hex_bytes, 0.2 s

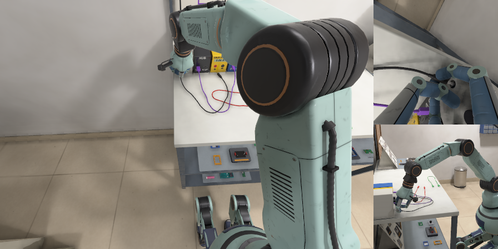R -29 433 551, -10 94 33, -6 -33 94, 16, tips 0 28 100, 10 3 130, -9 3 130. Base. Camera 451, 0 84 55, 100 0 0

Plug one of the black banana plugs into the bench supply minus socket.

800800800800800800FDA800800800800800800800800800800800800
